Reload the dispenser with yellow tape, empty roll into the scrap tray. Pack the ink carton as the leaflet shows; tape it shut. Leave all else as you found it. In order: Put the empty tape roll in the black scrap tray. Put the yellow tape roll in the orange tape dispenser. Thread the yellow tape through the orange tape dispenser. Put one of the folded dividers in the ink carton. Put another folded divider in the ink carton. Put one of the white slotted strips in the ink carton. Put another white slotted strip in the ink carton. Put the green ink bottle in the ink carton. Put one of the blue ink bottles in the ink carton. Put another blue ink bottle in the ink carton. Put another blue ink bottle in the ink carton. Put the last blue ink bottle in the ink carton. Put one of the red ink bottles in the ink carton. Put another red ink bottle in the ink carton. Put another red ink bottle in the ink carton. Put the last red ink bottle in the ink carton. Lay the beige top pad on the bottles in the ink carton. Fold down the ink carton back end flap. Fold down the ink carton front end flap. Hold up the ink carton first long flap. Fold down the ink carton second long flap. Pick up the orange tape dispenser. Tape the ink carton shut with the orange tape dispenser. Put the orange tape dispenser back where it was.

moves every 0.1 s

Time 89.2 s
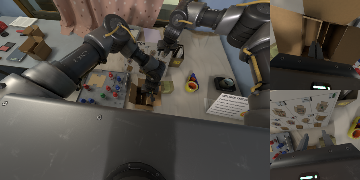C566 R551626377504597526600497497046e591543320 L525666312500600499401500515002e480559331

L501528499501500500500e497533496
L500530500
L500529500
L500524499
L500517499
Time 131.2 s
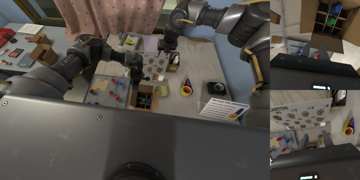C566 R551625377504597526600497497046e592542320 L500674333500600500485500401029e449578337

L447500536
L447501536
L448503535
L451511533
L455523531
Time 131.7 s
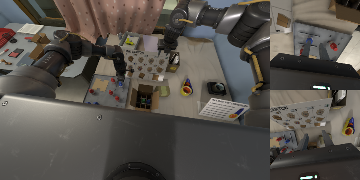C566 R551625377504597526600497497046e592542320 L472678352500600500485500401029e425574338

L465531524
L479531514
L490524506
hold
L500501500
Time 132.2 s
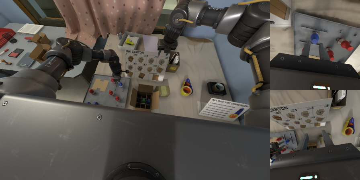C566 R551625377504597525600497497046e591542320 L464689357500600500485500401029e422581335

hold
L500500500
L500504501500500500507
L501512501
L501518500
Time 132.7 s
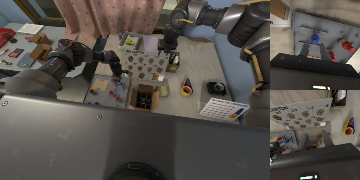C566 R551625377504597525600497497046e592542320 L464693358500600500485500401036e423583335

L501521500
L500517500
L499508500
hold
L500500500
hold
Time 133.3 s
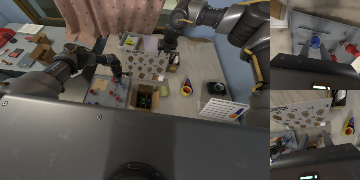C566 R551625377504597526600497497046e592542320 L464698358500600500485500401036e426587334

L501500499500500500464
hold
hold
hold
hold
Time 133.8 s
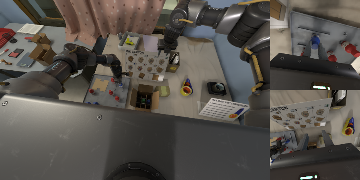C566 R551625377504597525600497497046e592542320 L464698358500600500485500401022e426587334

hold
L500495500
L500486500
L501471500
L503454498
L506443496
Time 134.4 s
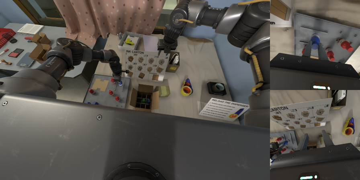C566 R551625377504597525600497497046e592542320 L465686357500600500485500401022e421579336

L509439495
L517442490
L528449484
L540462478
L548478473
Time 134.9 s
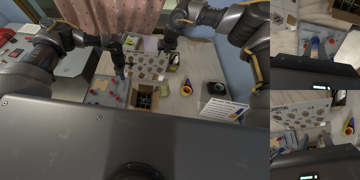C566 R551625377504597525600497497046e592542320 L477658351501600500485501401022e423563340

L554490469e549493505
L555497469e557491503
L555500469
L555502469
L552510470
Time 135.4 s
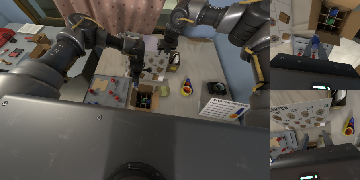C566 R551624377504597525600497497046e591542320 L506656334500600500485500401022e451561340

L547524473
L535531480
L521531488
L509523494
L501511498
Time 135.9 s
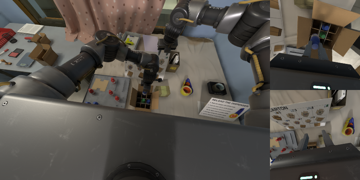C566 R551625377504597525600497497046e591542320 L522670325500600500485500401022e469573333

L499502501
hold
hold
L500510500
L500521500
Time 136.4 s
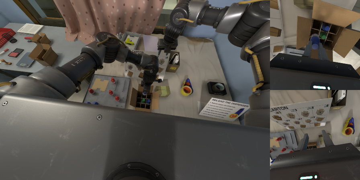C566 R551625377504597526600497497046e591542320 L522672325500600500485500401022e469574333

L500532500
L500539501
L500540501
L500537501501499500500
L500532500
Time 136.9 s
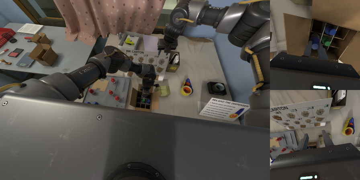C566 R551625377504597525600497497046e591542320 L522692326500600500486500401021e473587326

L500526499
L500514500
L500504500
hold
hold
L500500500500500500515
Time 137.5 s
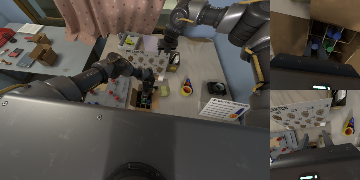C566 R551625377504597525600497497046e591542320 L522699326500600500486500401022e474592323

L500500500500500500507
hold
hold
hold
hold
L500495500
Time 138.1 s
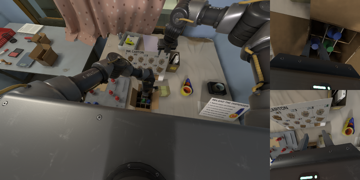C566 R551625377504597525600497497046e591542320 L522699325500600500486500401029e474592323

L500486500
L495472499e487485513
L487456497
L475452496
L460459493
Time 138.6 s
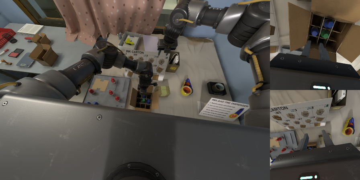C566 R551625377504597525600497497046e591542320 L515680324500600501486501401029e465582332

L447472491
L439485489
L436494488
L435499488
L436500488
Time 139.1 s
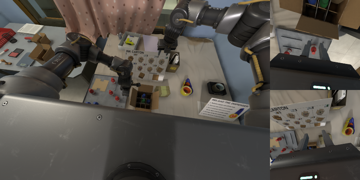C566 R551625377504597525600497497046e592542320 L482674319500600501486501401029e435577338

L436500488
L436500488
L436501488
L436501488e436491480
L437500488e435489474
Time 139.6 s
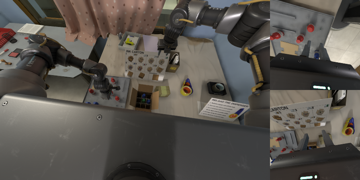C566 R551625377504597525600497497046e592542320 L448674312500600501486501401029e400575331

L438501488
L438504488
L441511490
L444524490
L457531492
